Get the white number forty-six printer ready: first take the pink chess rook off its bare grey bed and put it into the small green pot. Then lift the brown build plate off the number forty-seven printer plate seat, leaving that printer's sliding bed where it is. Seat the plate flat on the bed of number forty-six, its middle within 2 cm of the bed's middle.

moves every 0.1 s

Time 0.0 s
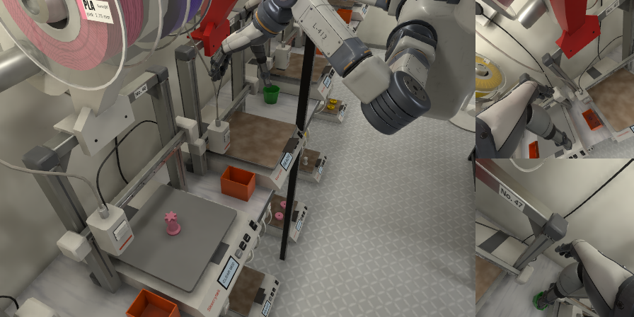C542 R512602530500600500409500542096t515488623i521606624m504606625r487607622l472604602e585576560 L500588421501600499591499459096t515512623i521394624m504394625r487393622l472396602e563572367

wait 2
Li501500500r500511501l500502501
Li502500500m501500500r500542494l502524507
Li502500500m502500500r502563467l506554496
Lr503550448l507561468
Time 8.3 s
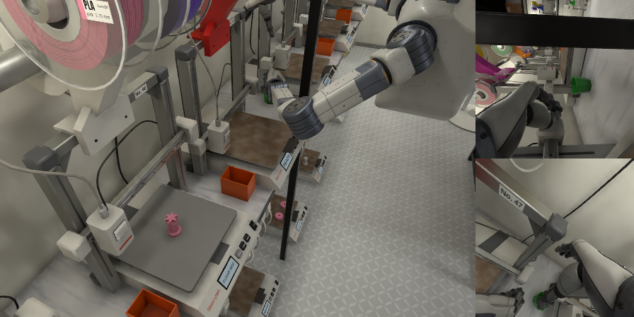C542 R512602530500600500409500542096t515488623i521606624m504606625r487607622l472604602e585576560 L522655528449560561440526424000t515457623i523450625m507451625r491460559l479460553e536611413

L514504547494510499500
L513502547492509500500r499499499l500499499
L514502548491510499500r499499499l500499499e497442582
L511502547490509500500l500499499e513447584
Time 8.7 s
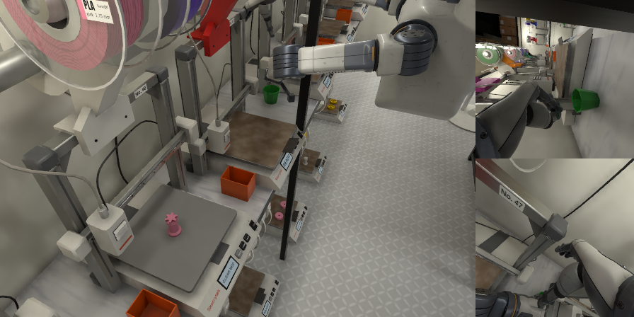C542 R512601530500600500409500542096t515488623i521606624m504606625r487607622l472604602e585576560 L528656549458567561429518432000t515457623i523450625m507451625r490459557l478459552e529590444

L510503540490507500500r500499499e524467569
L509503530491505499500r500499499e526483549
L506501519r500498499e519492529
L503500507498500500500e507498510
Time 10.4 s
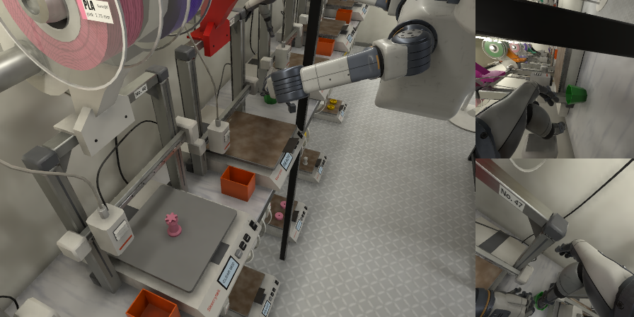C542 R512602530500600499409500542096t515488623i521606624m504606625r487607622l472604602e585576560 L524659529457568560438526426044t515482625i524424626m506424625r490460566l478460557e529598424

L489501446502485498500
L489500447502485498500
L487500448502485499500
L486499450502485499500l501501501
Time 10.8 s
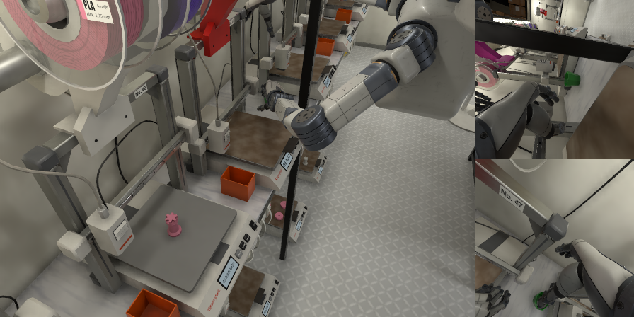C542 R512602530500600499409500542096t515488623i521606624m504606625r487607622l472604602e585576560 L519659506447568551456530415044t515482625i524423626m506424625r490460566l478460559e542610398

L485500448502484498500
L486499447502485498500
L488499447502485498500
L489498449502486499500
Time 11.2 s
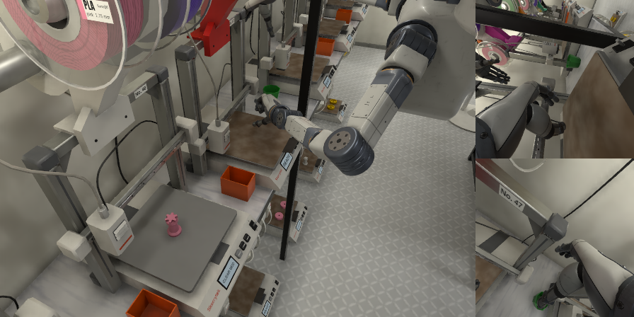C542 R512602530500600499409500542096t515488623i521606624m504606625r487607622l472604602e585576560 L512658482438568540477533408044t515482625i524423626m506424625r490460566l479461559e558611380

L489499450502485499500
L488500449502485498500
L487501448502484498500
L485500449501484498500
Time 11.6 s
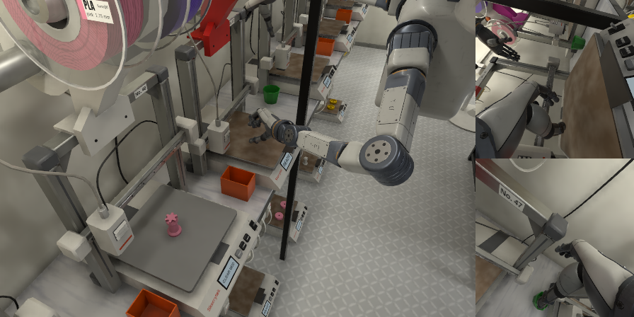C542 R512602530500600499409500542096t515488623i521606624m504606625r487607622l472604602e585576560 L507658459433568528498536407044t515482625i524423626m506424625r490460566l479461559e572607370

L485500450501484498500
L484500450500483498500
L483499449499483498500
L481498450499483498500
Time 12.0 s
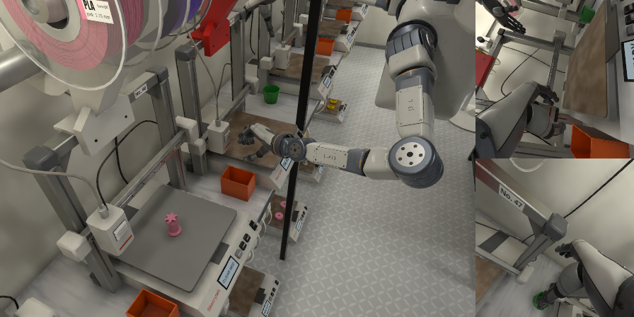C542 R512602530500600499409500542096t515488623i521606624m504606625r487607622l472604602e585576560 L500657437430570512520536409044t515482625i524423626m506424625r490460566l479461559e583604366

L478498451498483497500
L477496452498482497500
L475494454497482497500
L475493456496483497500e502506502
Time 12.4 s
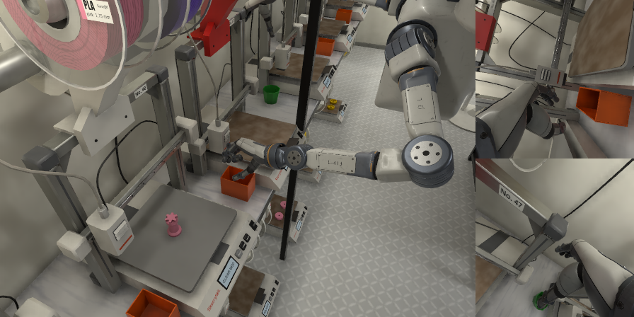C542 R512602530500600499409500542096t515488623i521606624m504606625r487607622l472604602e585576560 L490655415433574492544531416044t515482625i524423626m506424625r490460566l479461559e586603364

L472492455495483497500e497506503
L470492455495483497500e490504503
L469492458494483497500e484505505
L468493460493483497500e479506507
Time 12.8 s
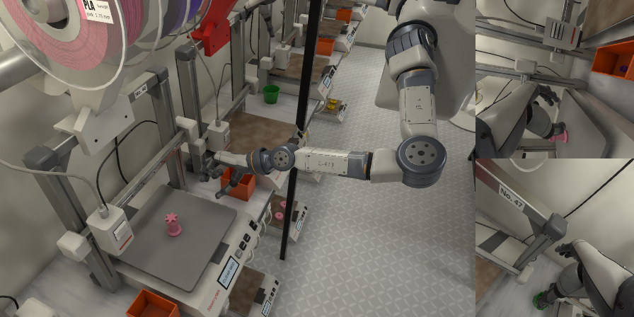C542 R512602530500600500409500542096t515488623i521606624m504606625r487607622l472604602e585576560 L477652395441575470565523428044t515482625i524423626m506424625r490460566l479461559e582604366

L469492464493484497500e476503507
L471490467493485497500e473499507
L476491472495487497500
L483494480496491498500
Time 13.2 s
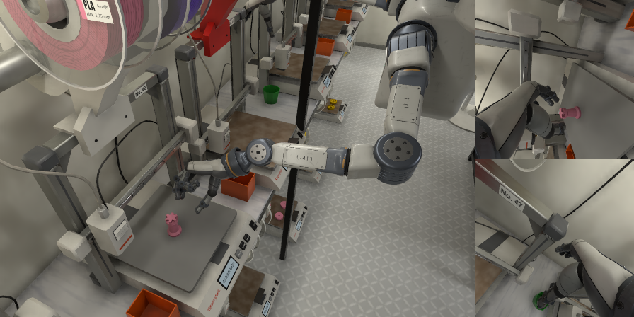C542 R512602530500600500409500542096t515488623i521606624m504606625r487607622l472604602e585576560 L466648380454574452581513442044t515482625i524423626m506424625r490460566l479461559e571604368

L491497489
L498499497499499500500
hold
hold
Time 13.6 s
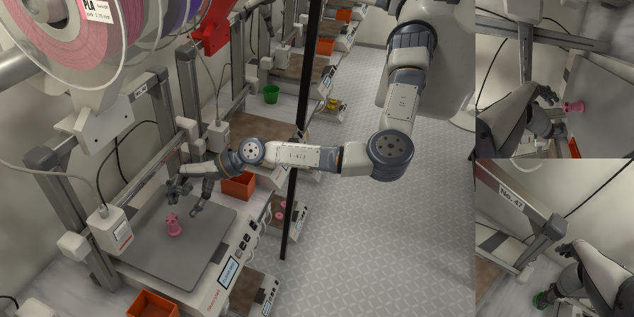C542 R512602530500600500409500542096t515488623i521606624m504606625r487607622l472604602e585576560 L464647376456574448583511446044t515482625i524423626m506424625r490460566l479461559e569603369

L494506499t500503500i500497500m500497500
L489514498
L486518496
L485519495
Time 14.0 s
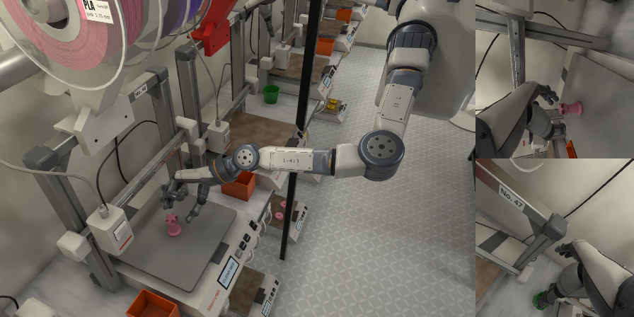C542 R512602530500600500409500542096t515488623i521606624m504606625r487607622l472604602e585576560 L460652375456574448583511446049t515485625i524421626m506421625r490460566l479461559e565605372

L487517496
L490514498
L494507499
hold
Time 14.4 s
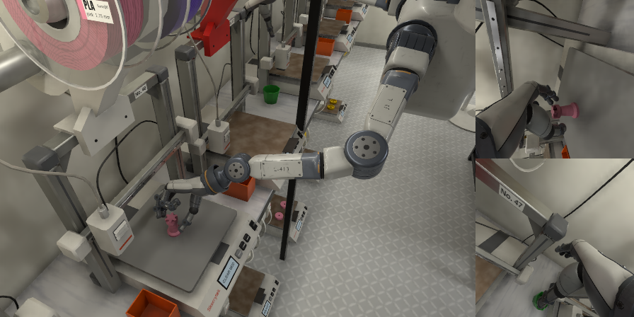C542 R512602530500600500409500542096t515488623i521606624m504606625r487607622l472604602e585576560 L455658374456574448583511445049t515485625i524421626m506421625r490460566l479461559e561608376

hold
hold
L500500500t500494500i500505500m500505500
hold
Lt500494500i500506500m500505500
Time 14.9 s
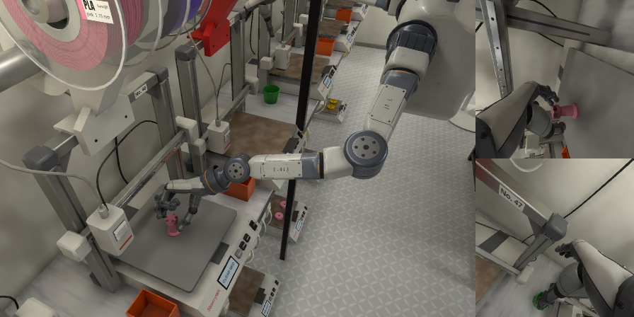C542 R512602530500600500409500542096t515488623i521606624m504606625r487607622l472604602e585576560 L455658374456573448583511445042t515481625i524424626m506425625r490460566l479461559e561608376

Lt500494500i500506500m500505500
Li500506500m500505500
Lt500495500i500506500m500505500
Lt500494500i500507500m500505500
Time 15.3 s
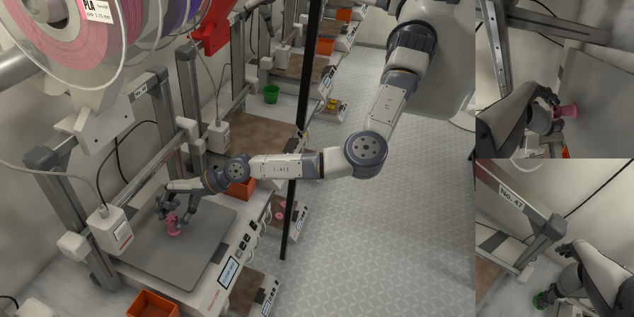C542 R512602530500600500409500542096t515488623i521606624m504606625r487607622l472604602e585576560 L455658374456573448583511445030t515475625i524431626m506431625r490460566l479461559e561608376

Lt500494500i500507500m500505500
Lt500499499i499501499m500505500
Lm500505500
Lt501492498i499506498m500501499
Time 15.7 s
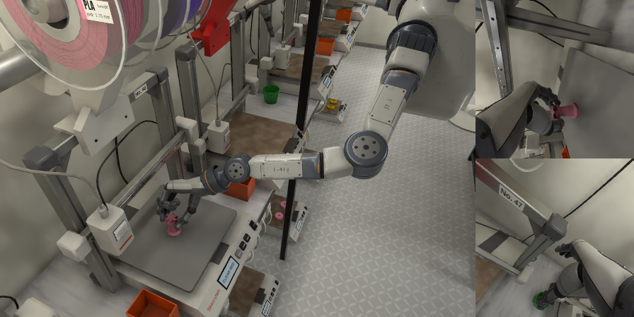C542 R512602530500600500409500542096t515488623i521606624m504606625r487607622l472604602e585576560 L455658374456573448583511445026t514475625i524433626m506436626r490460566l479461559e561608376

Lt501485497i499510498m500502498r500499498l500500499
Lt502482496i499511498m500504498r500500497l500500497
L502496499m500505498r500500497l501500497
L505490497r500500497
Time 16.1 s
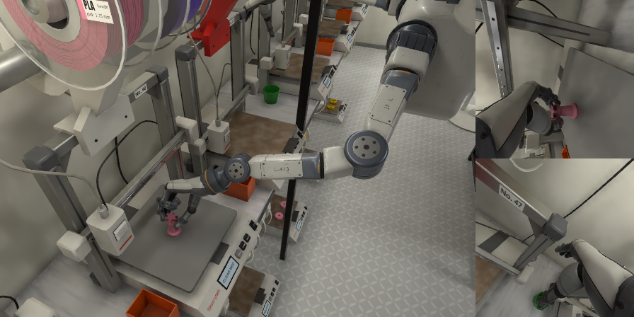C542 R512602530500600500409500542096t515488623i521606624m504606625r487607622l472604602e585576560 L455657374456574448583511445023t514473625i524433626m506436625r490460564l479461557e562608376

L507484495500499501500r500500497l501499497
L508480495r500500497
L506484497
L502493499r500500497l500500498
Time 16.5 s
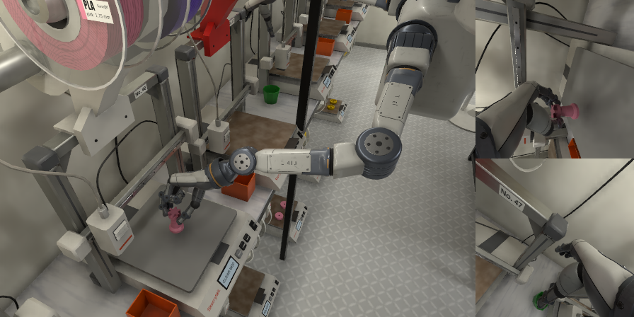C542 R512602530500600500409500542096t515488623i521606624m504606625r487607622l472604602e585576560 L458650372456573448583512446023t514473625i524434626m506436625r490460560l479460554e565603371

hold
L500500499
Lr500499498l500499499
hold
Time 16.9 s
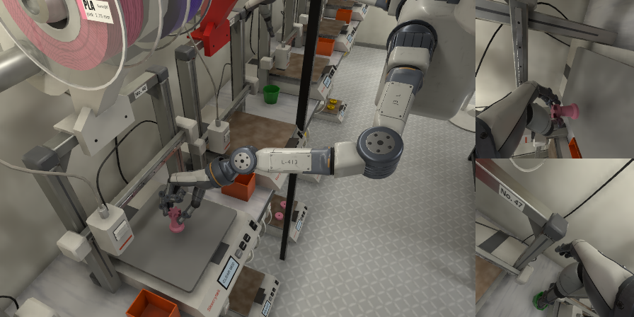C542 R512602530500600500409500542096t515488623i521606624m504606625r487607622l472604602e585576560 L459650372456573448583512446023t514473625i524434626m506436625r490459558l479460552e565603371

L503499505500502500500
L508498512500504501500r499499499l500499499
L516497522500507503500
L524495532500510504500
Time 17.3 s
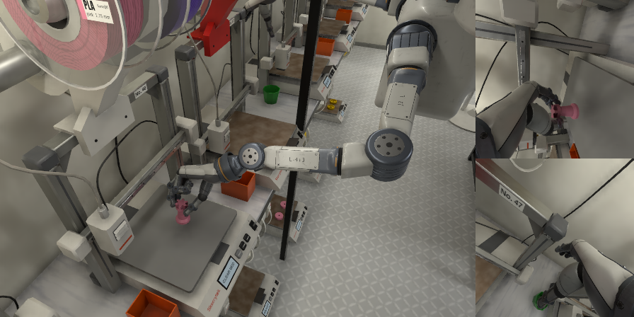C542 R512602530500600500409500542096t515488623i521606624m504606625r487607622l472604602e585576560 L463649379450572452578514440023t514473625i524434626m506436625r490459557l478458551e569602369

L530494538500512505500t503483496i498512497m500505498r500498499
L533494542501514505500t503482495m500506498
L532495543501515505500t504480494i498514496m499507497
L530495544500515505500
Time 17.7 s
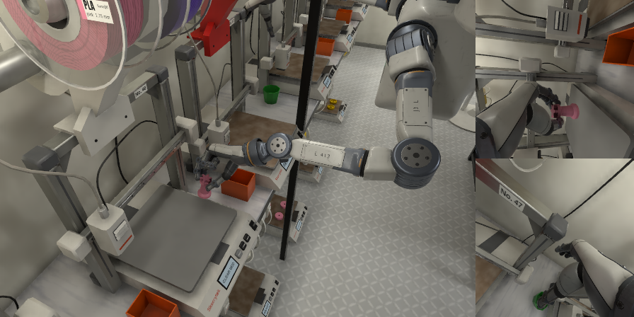C542 R512602530500600499409500542096t515488623i521606624m504606625r487607622l472604602e585576560 L477646398435567464563520425023t514472625i525434626m506436625r490457556l478458551e581606367

L528496546501515505500
L527496547501515504500m500506498
L527497548501516503500
L526499548501516503500
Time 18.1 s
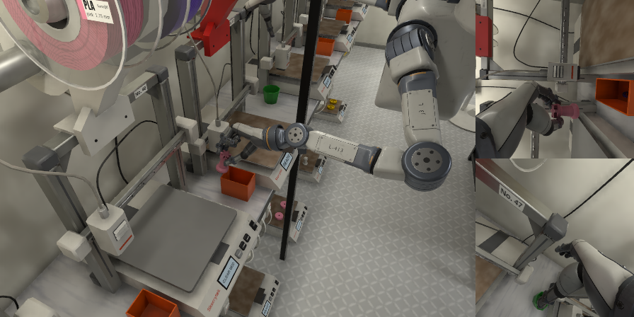C542 R512602530500600500409500542096t515488623i521606624m504606625r487607622l472604602e585576560 L488644419425563481543524413022t514472625i525434626m506437625r490457556l478458551e588608367

L523501548501516503500
L521500549502517503500t503482495i498513496m500505498
L521500551502517502500t503480494i498514496m500506498
L521502551501516502500t503482495i498513496m500505498
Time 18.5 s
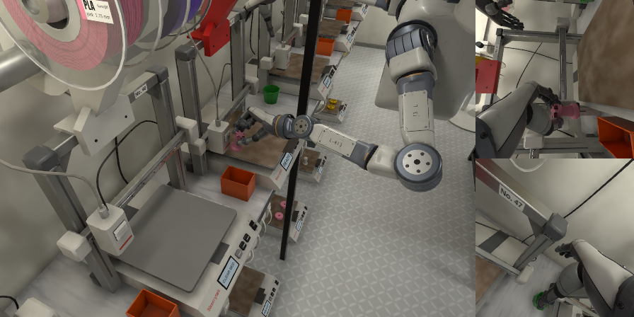C542 R512602530500600500409500542096t515488623i521606624m504606625r487607622l472604602e585576560 L497644442420560501520527406022t514472625i525434626m506437625r490457556l478458551e586610368

L521505553501517502500t503480494i497514496m500506498
L518508552502517501500
L515509550502517501500
L514508550501517501500
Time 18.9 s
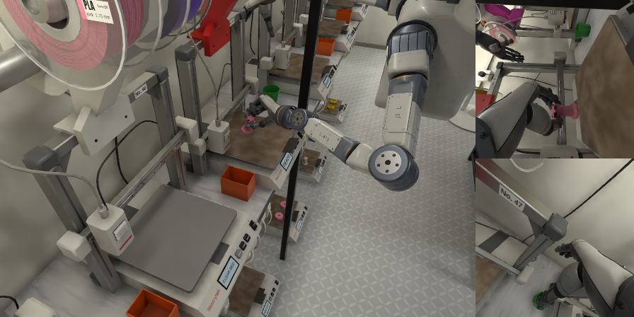C542 R512602530500600500409500542096t515488623i521606624m504606625r487607622l472604602e585576560 L506647466422558522495529404022t514472625i524434626m506437625r490457556l478458551e577615373

L514506549501517500500
L513504549501517500500
L512504550501518500500
L511505551501517500500
